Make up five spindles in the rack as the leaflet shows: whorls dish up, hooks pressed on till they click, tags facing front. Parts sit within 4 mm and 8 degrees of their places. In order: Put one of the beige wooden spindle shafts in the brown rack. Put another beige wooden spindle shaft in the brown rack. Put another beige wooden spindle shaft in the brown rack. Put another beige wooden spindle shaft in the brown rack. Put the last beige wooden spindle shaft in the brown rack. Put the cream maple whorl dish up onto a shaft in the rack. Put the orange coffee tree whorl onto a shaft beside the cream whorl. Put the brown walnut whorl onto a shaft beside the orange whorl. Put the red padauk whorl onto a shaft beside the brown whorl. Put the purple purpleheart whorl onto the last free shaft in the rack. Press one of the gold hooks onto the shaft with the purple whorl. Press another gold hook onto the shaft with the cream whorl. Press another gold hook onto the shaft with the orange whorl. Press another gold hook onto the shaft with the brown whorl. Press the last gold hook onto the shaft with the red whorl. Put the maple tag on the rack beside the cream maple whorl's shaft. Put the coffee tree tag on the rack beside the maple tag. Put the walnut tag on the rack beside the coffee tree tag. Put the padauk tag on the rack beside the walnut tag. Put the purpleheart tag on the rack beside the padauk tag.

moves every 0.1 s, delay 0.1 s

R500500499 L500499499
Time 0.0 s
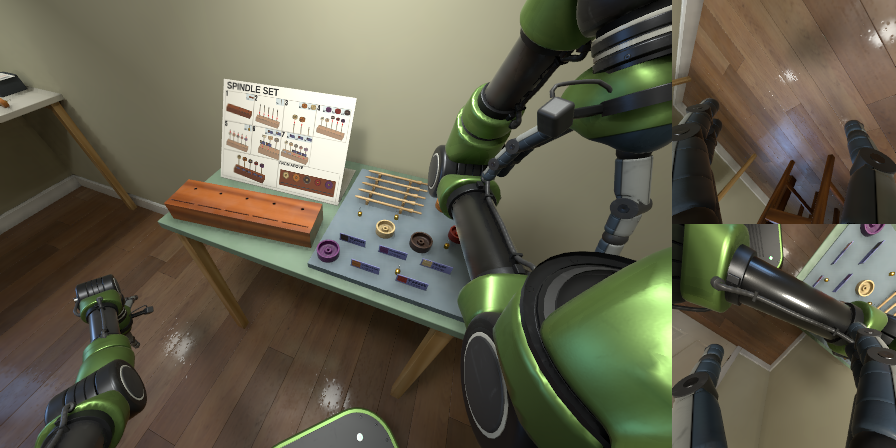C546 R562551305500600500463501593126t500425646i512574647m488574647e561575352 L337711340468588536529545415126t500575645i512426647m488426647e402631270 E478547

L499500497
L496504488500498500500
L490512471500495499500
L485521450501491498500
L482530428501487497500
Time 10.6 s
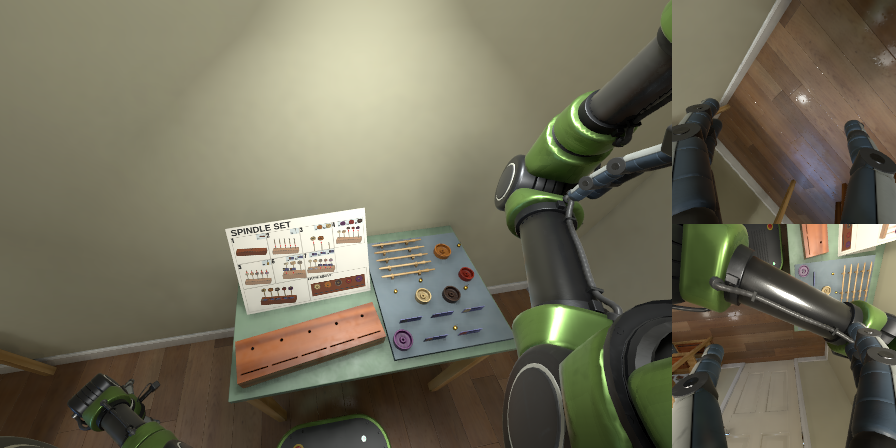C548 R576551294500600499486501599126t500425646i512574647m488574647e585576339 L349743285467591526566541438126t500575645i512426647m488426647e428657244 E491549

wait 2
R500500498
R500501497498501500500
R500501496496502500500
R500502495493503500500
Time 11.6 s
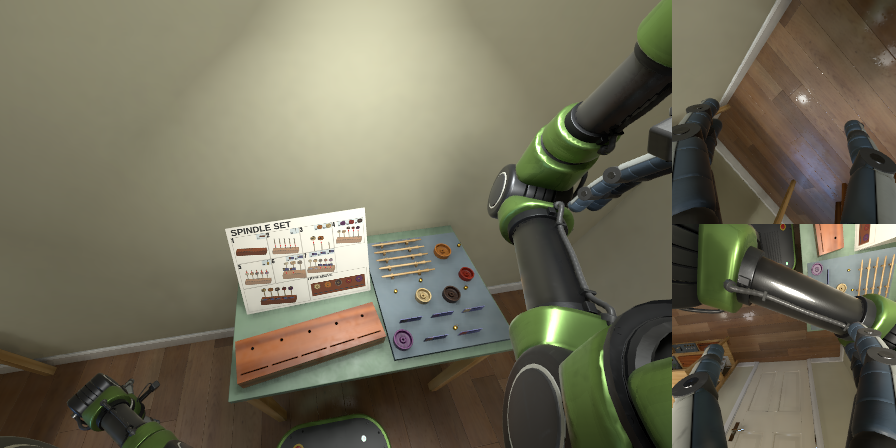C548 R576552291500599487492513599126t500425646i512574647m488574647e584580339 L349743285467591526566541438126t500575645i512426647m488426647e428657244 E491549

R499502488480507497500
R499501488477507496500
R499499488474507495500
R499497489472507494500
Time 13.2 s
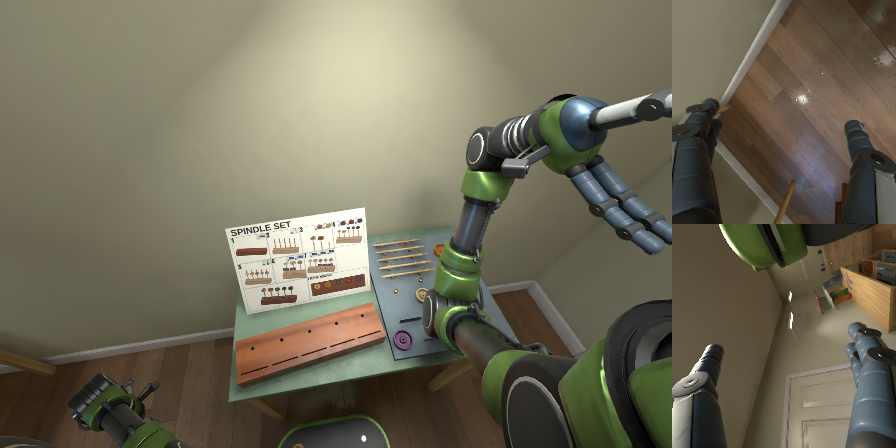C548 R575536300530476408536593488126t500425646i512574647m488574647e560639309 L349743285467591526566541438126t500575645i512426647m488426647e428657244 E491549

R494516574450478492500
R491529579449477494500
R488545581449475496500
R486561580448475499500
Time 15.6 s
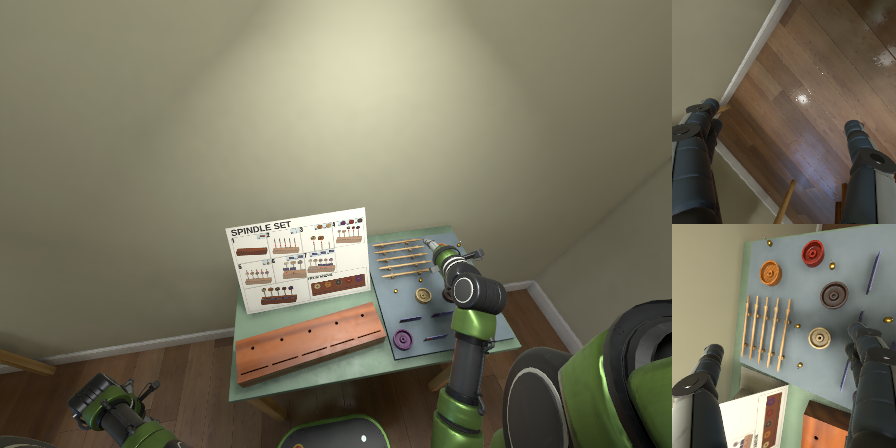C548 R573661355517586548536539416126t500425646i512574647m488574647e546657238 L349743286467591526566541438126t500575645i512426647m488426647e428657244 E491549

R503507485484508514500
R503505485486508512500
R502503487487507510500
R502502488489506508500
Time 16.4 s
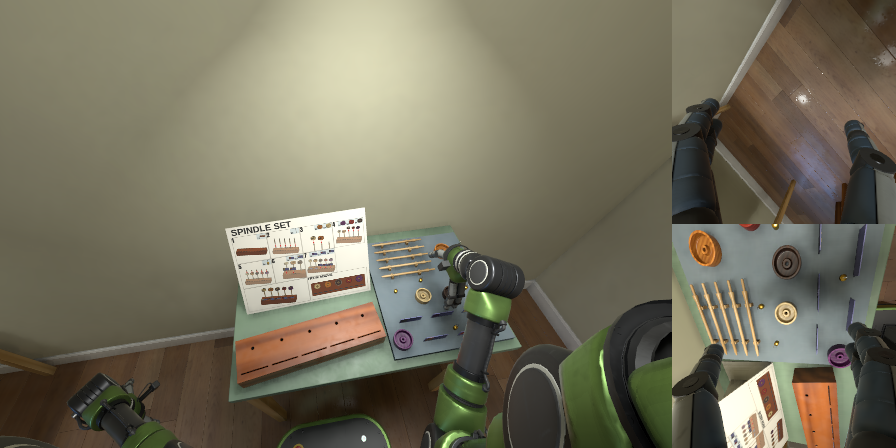C548 R573665347499598519515519403126t500425646i512574647m488574647e549658249 L349743286467591526566541438126t500575645i512426647m488426647e428657244 E491549

hold
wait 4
R501499498
hold
hold
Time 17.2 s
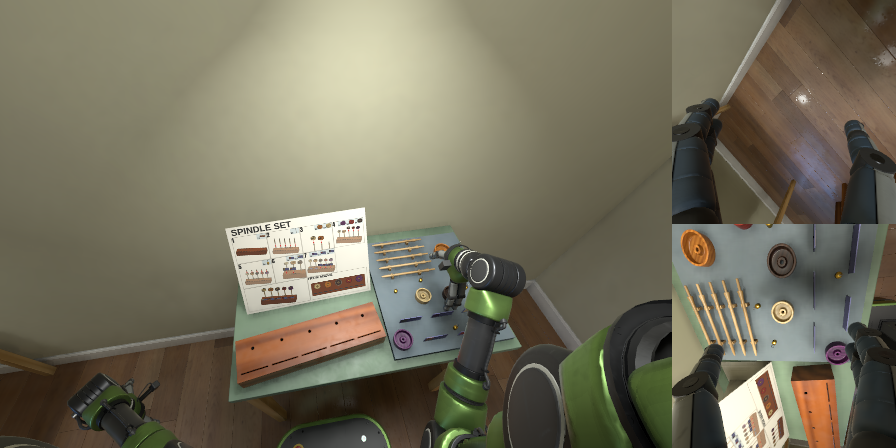C548 R573665346498598518513518402126t500425646i512574647m488574647e550658250 L349743286467591526566541438126t500575645i512426647m488426647e428657244 E491549

hold
hold
R499502502t500508500i500492500m500492500
R498505506t500512500i500488500m500488500
R495512513499500500500t500511500i500489500m500489500
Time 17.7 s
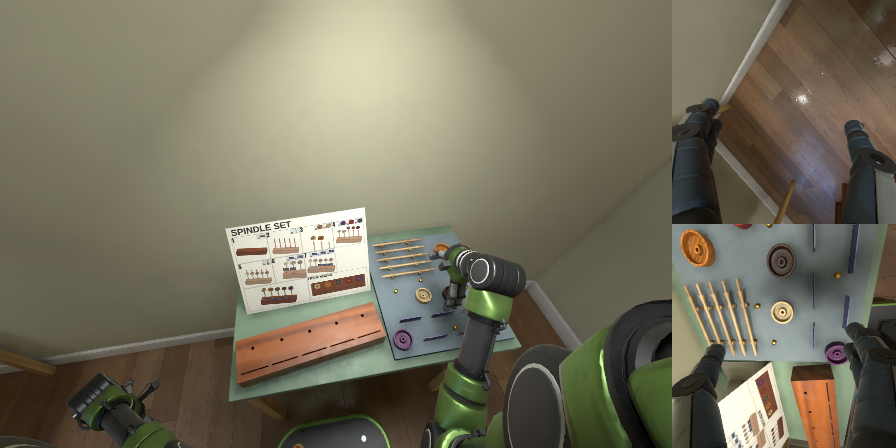C548 R573665346498598518513518402122t500430646i512569647m488569647e550658250 L349743286467591526566541438126t500575645i512426647m488426647e428657244 E491549

R492517520t500510499i500490499m500490499
R489523526t500511500i500489500m500489500
R487526531499500500500t500511500i500489500m500489500
R486527533t500512500i500488500m500488500
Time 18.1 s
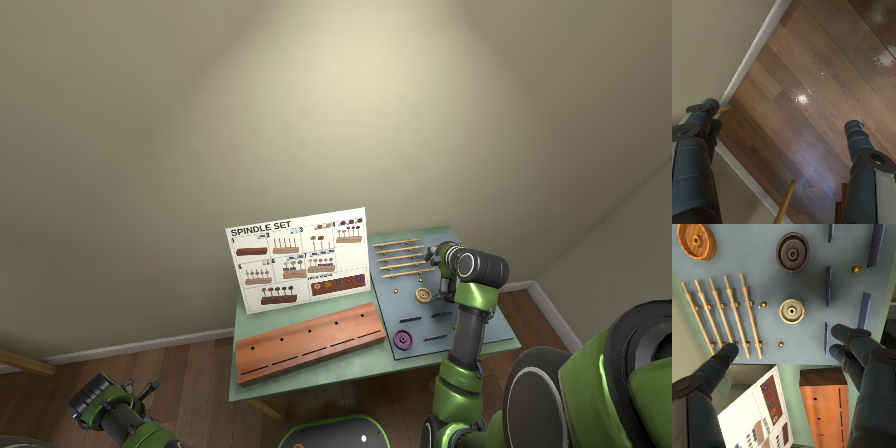C548 R570671353498599516513516402094t500444646i512555647m488555647e551658253 L349743286467591526566541438126t500575645i512426647m488426647e428657244 E491549

R486527534499499500500t500511500i500489500m500489500
R486527535t500511500i500489500m500489500
R487527534499499500500t500512500i500488500m500488500
R489527528t500512500i500488500m500488500
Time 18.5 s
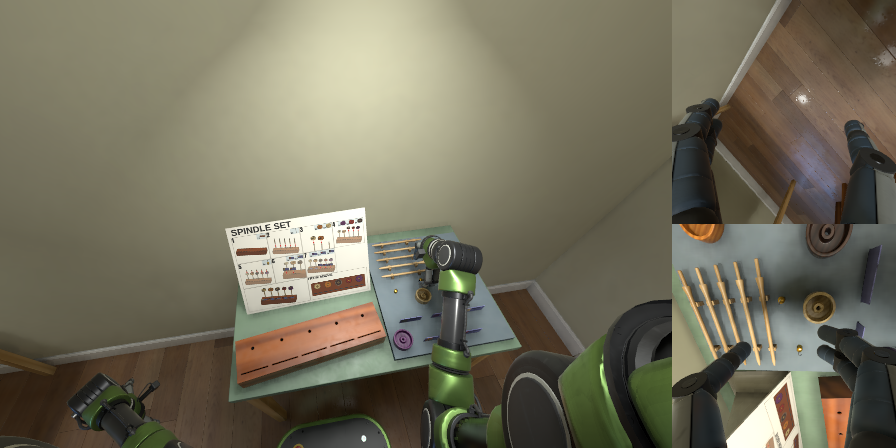C548 R565681365498599514514515402067t500457646i512541647m488541647e552658260 L349743286467591526566541438126t500575645i512426647m488426647e428657244 E491549

R492526521t500512500i500488500m500488500
R495521512t500512500i500488500m500488500
R497515506t500513500i500487500m500487500
Rt500503499i500497499m500497499
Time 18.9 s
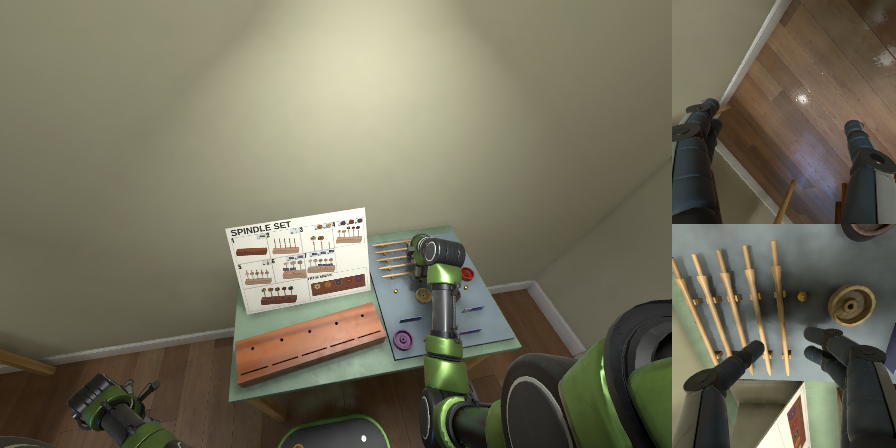C548 R563690373498599514514514402037t500472646i512527647m488527647e553657265 L349743285467591526566541438126t500575645i512426647m488426647e428657244 E491549

R500503499t500510497i500492498m500492498
Rt500502499i500498499m500498499
Rt500510497i500492498m500492498
Rt500500501i500499501m500499501
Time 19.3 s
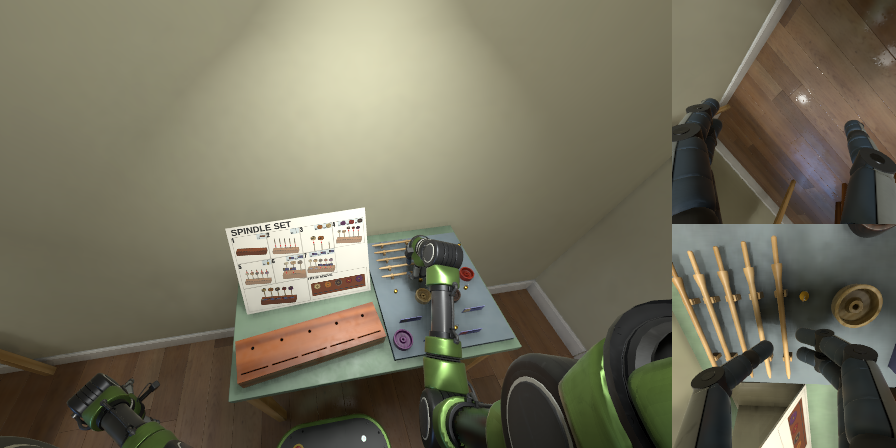C548 R562691373498599514514514402023t500480644i512520646m488520646e553657265 L349743285467591526566541438126t500575645i512426647m488426647e428657244 E491549

Rt500502500i500498500m500498500
Rt500497502i500501501m500501501
Rt500503500i500497500m500497500
Rt500499501i500500501m500500501
Rt500504499i500497499m500497499
Rt500498501i500501501m500501501
hold
R501501499
R500503500
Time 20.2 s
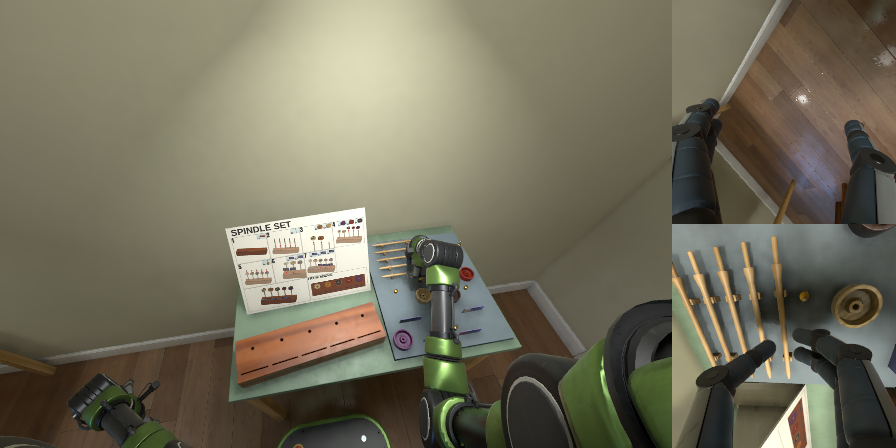C548 R562691373498599514514514402018t500482645i512518647m488518647e553657264 L349743286467591526566541438126t500575645i512426647m488426647e428657244 E491549

R500507500
R499512500
R499516501
R500519501
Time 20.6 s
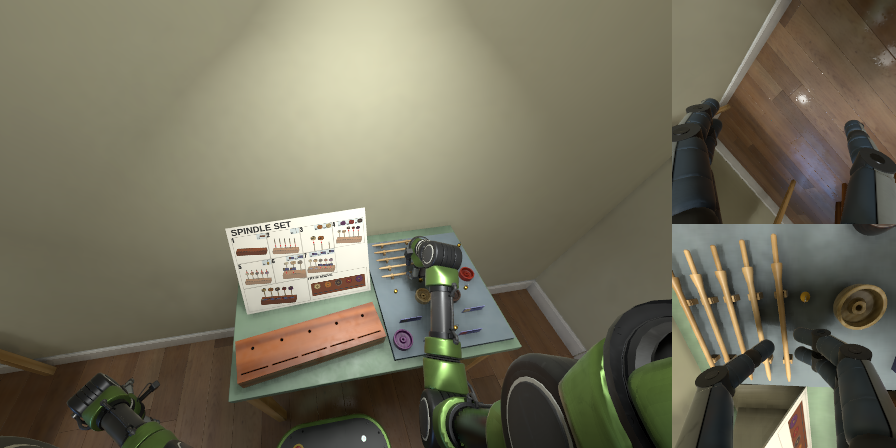C548 R562693373498599514514514402020t500481646i512518647m488518647e553657264 L349743286467591526566541438126t500575645i512426647m488426647e428657244 E491549

R501518502
R501516501
R500512501
R500509500
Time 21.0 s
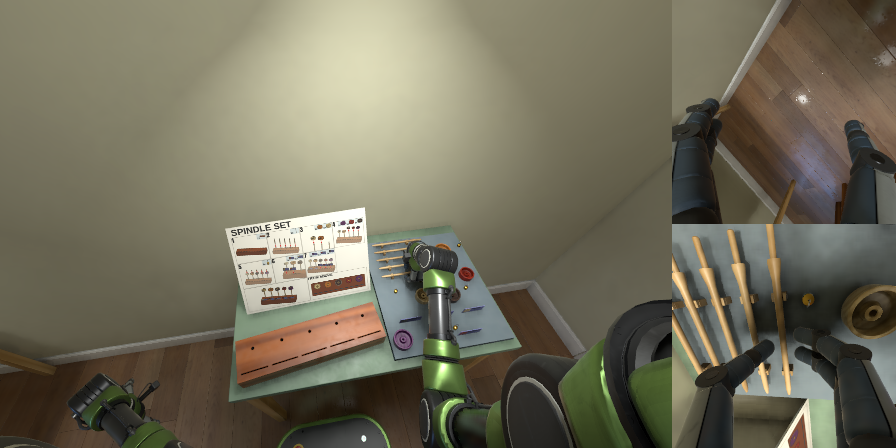C548 R562700374498599514514514402020t500481646i512518647m488518647e552657264 L349743286467591526566541438126t500575645i512426647m488426647e428657244 E491549

hold
hold
hold
Rt500504500i500496500m500496500
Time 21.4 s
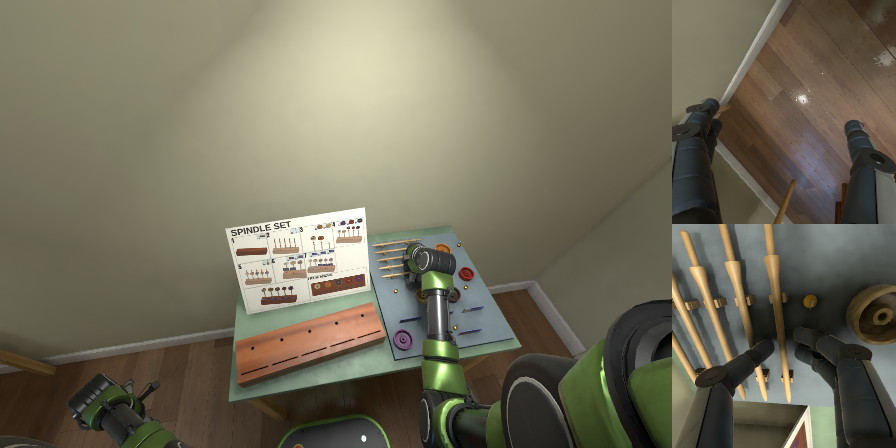C548 R562702374498599514514514402020t500481646i512518647m488518647e552657264 L349743285467591526566541438126t500575645i512426647m488426647e428657244 E491549

Rt500505500i500494500m500494500
Rt500505500i500494500m500494500
Rt500505500i500494500m500494500
Rt500505500i500494500m500494500
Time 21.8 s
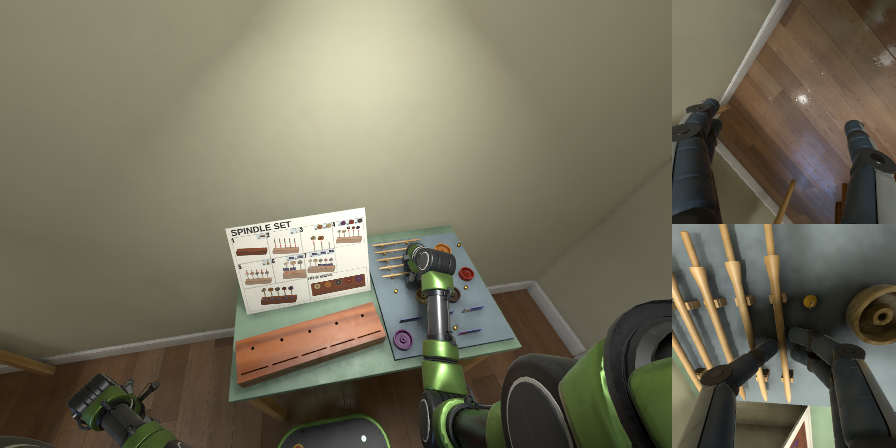C548 R562702374498599514514514402010t500486646i512513647m488513647e552657264 L349743285467591526566541438126t500575645i512426647m488426647e428657244 E491549

Rt500505500i500494500m500494500
Rt500500499i500496499m500498499
Rt500508496i500493497m500493497
R500500500t500517492i500488494m500487494
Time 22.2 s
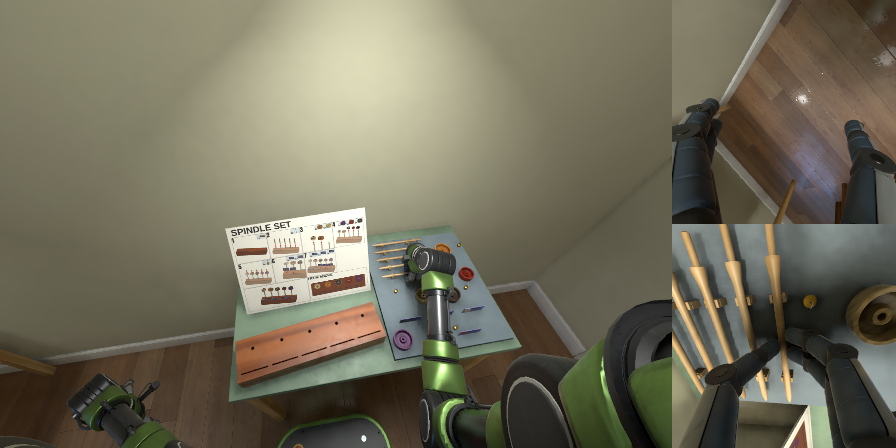C548 R562702374498599514514514402005t500487646i512509648m488509647e552657264 L349743286467591526566541438126t500575645i512426647m488426647e428657244 E491549

Rt500523487i500483491m500483491
Rt500522488
Rt500521489i500483491m500482491
Rt500520490i500482491
